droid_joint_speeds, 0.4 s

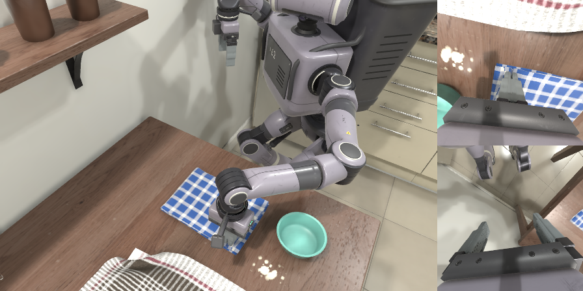R joints 128 5 -87 83 -53 100 -98, 340 18 978, 0 0 -100, 0 100 0, 94. L joints 90 68 -81 63 -94 99 41, 460 564 776, -2 1 -100, 72 -70 -2, 2. Torso joints 161. Camera 588 935 1486, -17 -69 -70, -97 22 2

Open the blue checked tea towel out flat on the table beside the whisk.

[0.00, 0.01, 0.00, 0.01, 0.00, 0.00, 0.00, 0.00, 0.09, -0.05, 0.03, -0.04, -0.03, 0.10, 0.01, 0.97, 0.000]
